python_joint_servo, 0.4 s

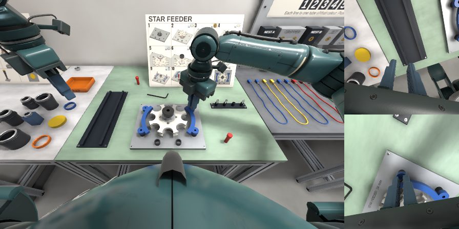R joints 93 29 -86 103 93 -93 125, 434 -75 54, 1 2 -100, -78 -63 -2, 8. L joints 116 66 -92 115 110 -105 17, 372 290 161, -1 -1 -100, -57 -82 1, 22. Torso joints 247. Base. Head 0 49. Camera 107 0 372, 66 0 -75, 0 -100 0
right.servo_j([1.620, 0.505, -1.505, 1.795, 1.627, -1.626, 2.184])
right.gripper.move(0.008)
left.servo_j([2.019, 1.155, -1.598, 2.008, 1.915, -1.837, 0.293])
left.gripper.move(0.022)
torso.move(0.247)
base.move(0.000, 0.000, 0.000)
head.move(0.001, 0.850)

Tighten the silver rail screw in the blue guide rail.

right.servo_j([1.622, 0.506, -1.510, 1.795, 1.624, -1.626, 2.701])
right.gripper.move(0.018)
left.servo_j([2.018, 1.155, -1.598, 2.009, 1.914, -1.836, 0.292])
head.move(-0.001, 0.848)
